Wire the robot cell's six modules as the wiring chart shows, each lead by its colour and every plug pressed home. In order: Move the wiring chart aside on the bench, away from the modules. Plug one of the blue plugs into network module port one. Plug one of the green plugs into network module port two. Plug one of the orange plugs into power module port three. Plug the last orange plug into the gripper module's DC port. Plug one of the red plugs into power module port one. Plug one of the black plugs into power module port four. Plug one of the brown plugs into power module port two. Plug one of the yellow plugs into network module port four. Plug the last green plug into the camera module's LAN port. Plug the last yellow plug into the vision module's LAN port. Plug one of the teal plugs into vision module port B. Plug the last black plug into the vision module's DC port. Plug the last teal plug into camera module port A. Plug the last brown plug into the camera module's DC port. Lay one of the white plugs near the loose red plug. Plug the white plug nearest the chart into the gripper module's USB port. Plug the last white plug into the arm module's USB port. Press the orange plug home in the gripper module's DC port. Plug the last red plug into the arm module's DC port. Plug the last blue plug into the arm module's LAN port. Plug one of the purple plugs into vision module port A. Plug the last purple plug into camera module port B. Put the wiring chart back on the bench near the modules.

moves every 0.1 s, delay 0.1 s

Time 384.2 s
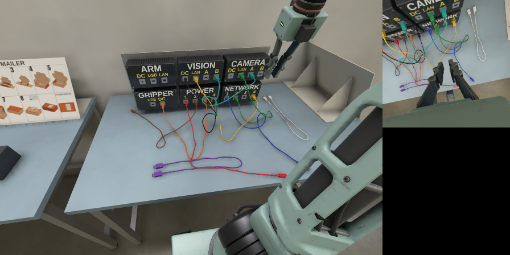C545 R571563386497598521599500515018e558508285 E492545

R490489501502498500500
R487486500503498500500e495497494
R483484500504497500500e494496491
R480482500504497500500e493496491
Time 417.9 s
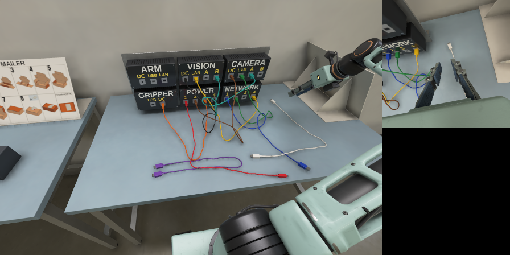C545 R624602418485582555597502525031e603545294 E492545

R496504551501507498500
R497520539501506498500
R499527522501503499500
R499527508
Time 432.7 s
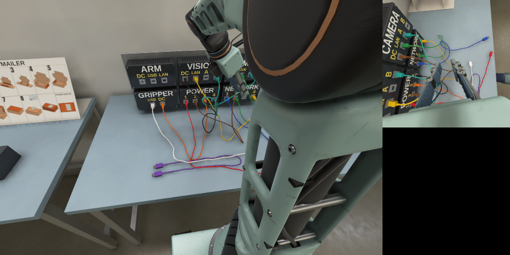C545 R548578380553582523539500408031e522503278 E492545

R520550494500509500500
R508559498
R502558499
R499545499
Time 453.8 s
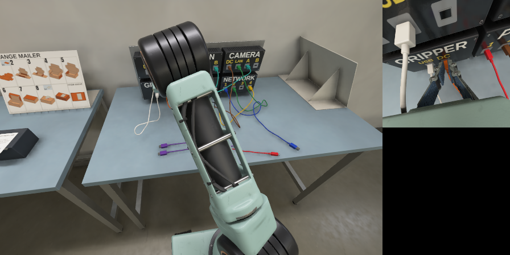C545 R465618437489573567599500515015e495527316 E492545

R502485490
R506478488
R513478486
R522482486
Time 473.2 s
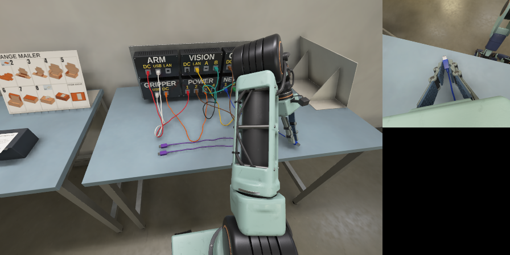C545 R610627368537582456423500436015e536535335 E492545

R471471507500474500500
R471477506499472500500
R471480505499471500500
R471480505500471501500
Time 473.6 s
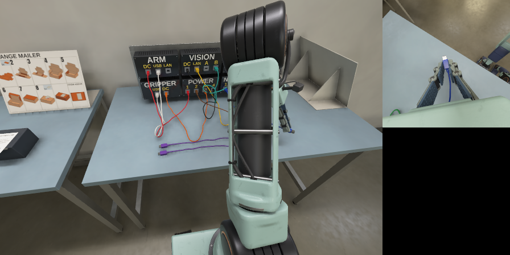C545 R598613372551582473452500412015e525520320 E492545

R470479506500471501500
R470479506499472501500
R469480506499471500500
R468480506500470500500
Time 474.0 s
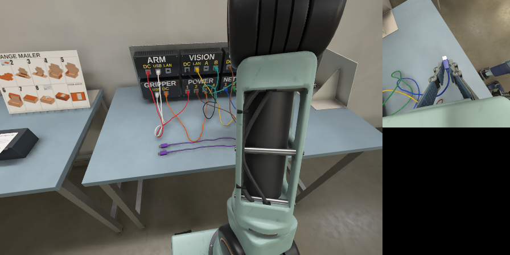C545 R584604374557582497495500400015e523509300 E492545

R466481506500471501500
R461482507499471501500
R457483507500471500500
R453485508500471501500
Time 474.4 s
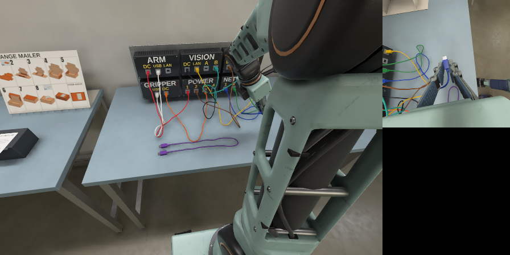C545 R569596376553582523540500408015e528503281 E492545

R450487508499471501500
R446488510499471501500
R444489509500473501500
R443490509500473501500
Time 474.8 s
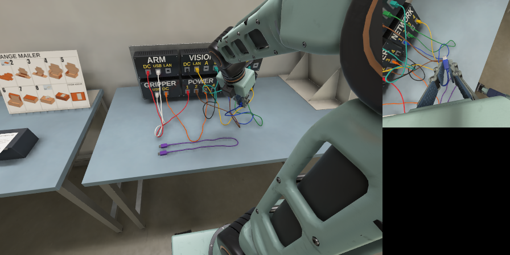C545 R546589380538582543576499435015e534502269 E492545

R445491509500473501500
R446491510500474501500
R447491511500476501500
R451492514500479501500
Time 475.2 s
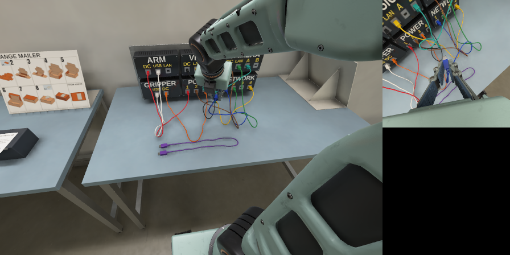C545 R521585383517582555596500471015e535502266 E492545

R455493517500482501500
R461495519500486501500
R465495521500489501500
R469496522501492500500
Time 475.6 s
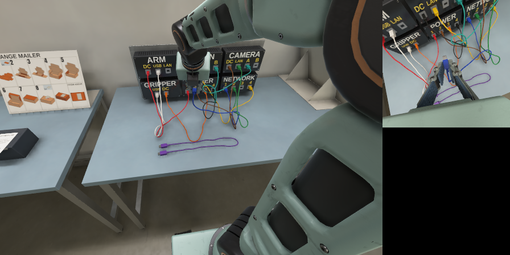C545 R501582390502582557600500498015e530502271 E492545

R471496522501494500500
R473497522500495501500
R474497523500495501500
R475498527501495500500
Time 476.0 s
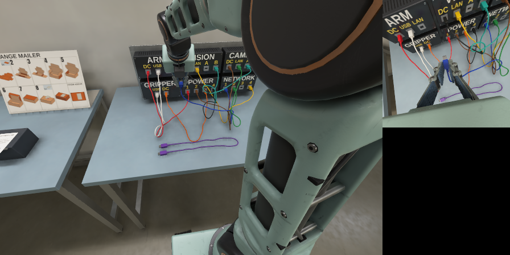C545 R488580400496582556600500508015e522504281 E492545

R474498534501496500500
R476500542500497501500
R480503551499498501500e473522545
R487507550
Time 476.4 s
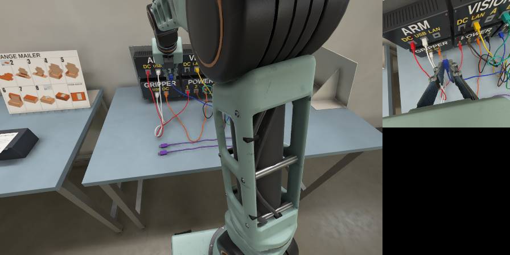C545 R476579414492583556599500514015e513509295 E492545

R492515535501499500500
R498517518
R500509506
hold
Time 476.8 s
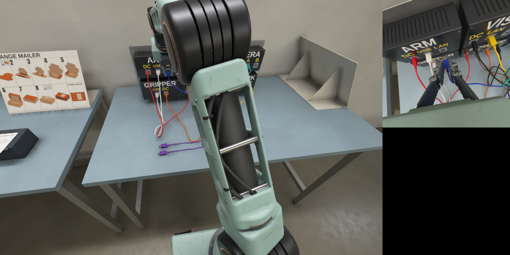C545 R472585430492583555599500515015e505518309 E492545

R500500499
hold
hold
hold
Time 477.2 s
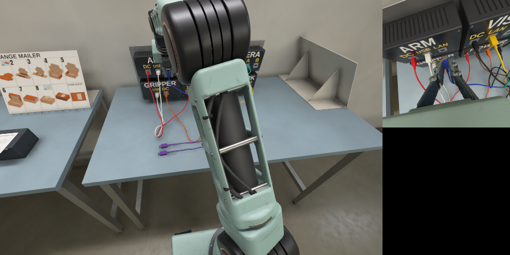C545 R472585430492583555599500515015e505517309 E492545

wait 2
R499500507502500501500
R498500513504500501500
R498501512
R499500509
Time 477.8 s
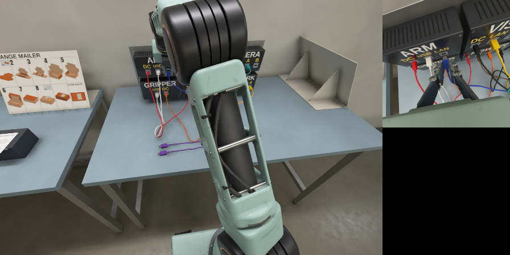C545 R472585434491581558599500515015e505518310 E492545

R499499508
R499500508
hold
R500500504
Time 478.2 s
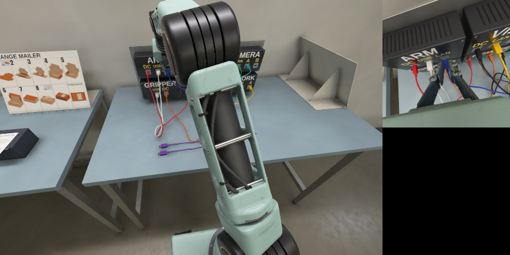C545 R471585437491581558599500515015e504521313 E492545

hold
R500500502501500500500
hold
hold
hold
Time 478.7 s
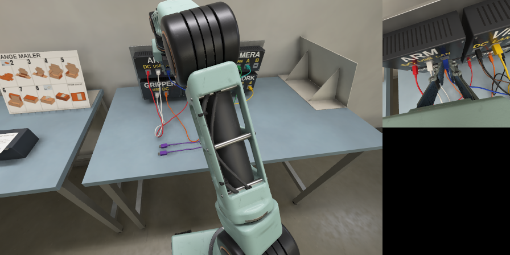C545 R471586437491581558599500515015e504521314 E492545

R500499506
R499500510
R499500513
R499500514
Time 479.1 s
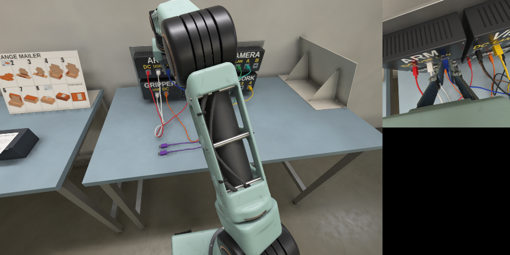C545 R471585438491581557599500515015e504522315 E492545

R499500511
R499500510
R500500507
R500500503
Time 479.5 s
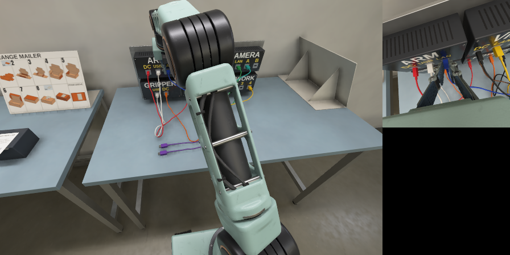C545 R471585439491582557599500515015e503523317 E492545

R500500503
R500500503
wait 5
R500500502501500500510
R501498500501500500512
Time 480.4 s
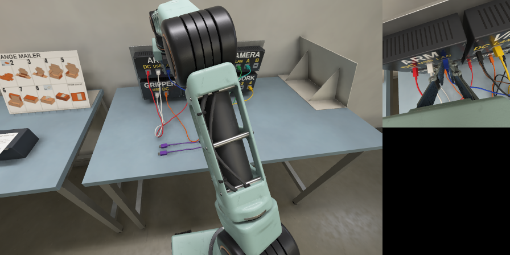C545 R471585438491581558599500515015e504522315 E492545

R501493495
R502485488
R503471478500495500500
R505458469500489500500
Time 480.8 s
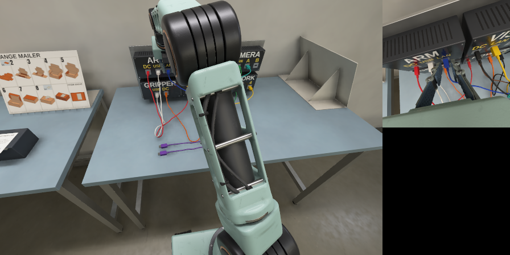C545 R471582436491581558599500515027e505520312 E492545

R506454464499482500500
R504460463499475500503
R505474462499471500500
R505490462499470500500
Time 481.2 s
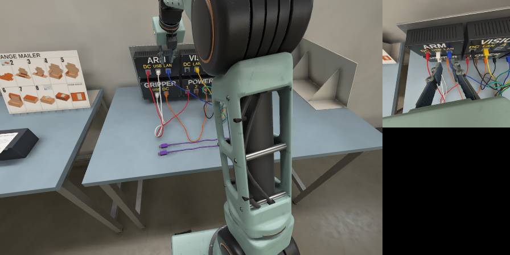C545 R474564421476581554592500540029e517510300 E492545

R504512462499470500500
R504530462499470500500
R505539462499470500500
R506542462498470500500
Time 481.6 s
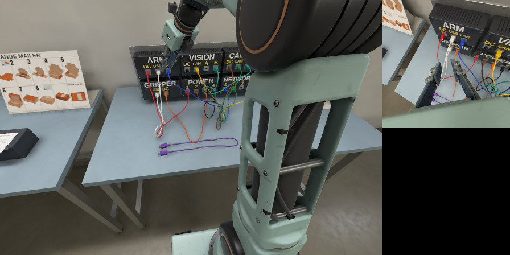C545 R476568405456581539565499576030e526506292 E492545

R506543461498470500500
R505542462499471500500
R505543461499470500500
R506543461499470500500
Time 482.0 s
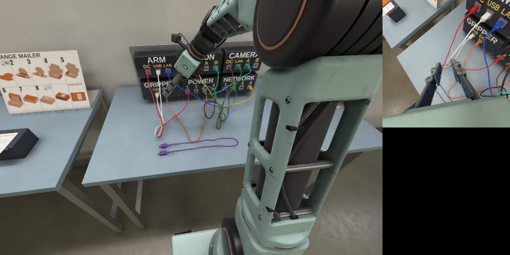C545 R479586388444581516526499597030e529506293 E492545

R506542462499471499500
R506540463500472499500
R505532470500478500500e498506514
R504523478500484500500
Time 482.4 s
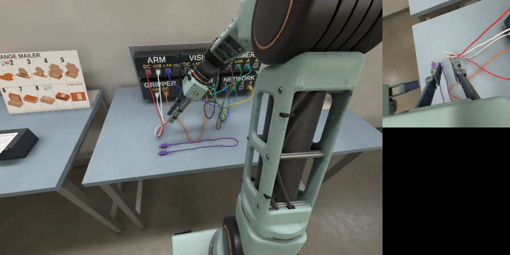C545 R481604371443582491483499599030e531509300 E492545

R502512489500491499500
R501504497
R500500500
hold
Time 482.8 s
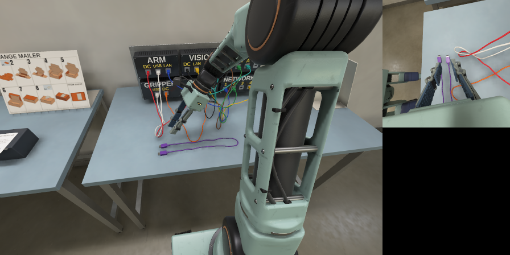C545 R483611366445582482468499595030e530510303 E492545

hold
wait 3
R493514498500502500500
R485528496500504500500
R481535495500505500500
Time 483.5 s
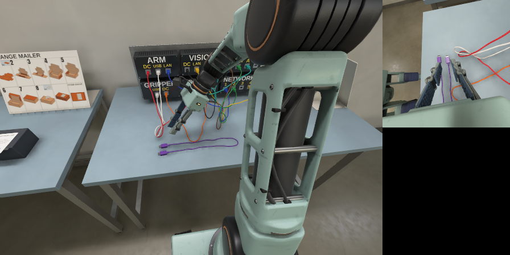C545 R481613365445582483469500595030e530510304 E492545

R482536495500506500500
R487531496500504500500
R494524498500502500500
R498519499
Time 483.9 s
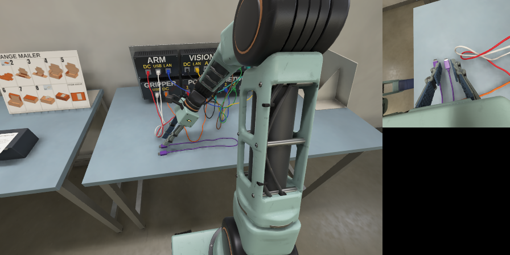C545 R474628363444582486476500597030e528513309 E492545

R500516500
R500508500
hold
hold
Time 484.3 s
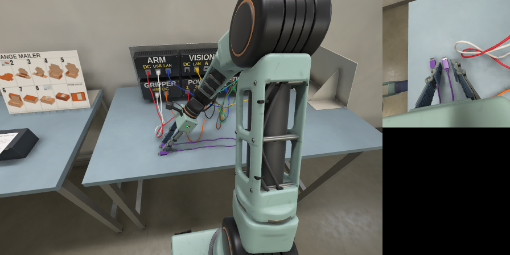C545 R473634363444581487476500597030e528515313 E492545

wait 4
R500502499
R499501498500500499490
R499501498500500499490
R499501499499500500490
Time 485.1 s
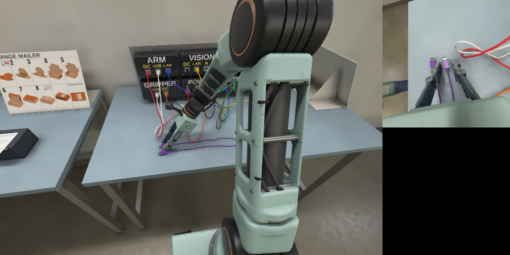C545 R473634363444582487477499597028e528515312 E492545

R500500500499500500476
R500500499
hold
hold
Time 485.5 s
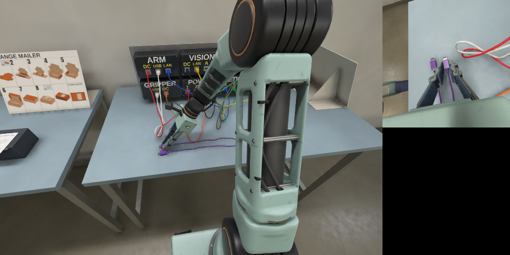C545 R473634363444582487477500597016e528515312 E492545

hold
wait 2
R502485501
R506468503500501500500
R513453508501507500500
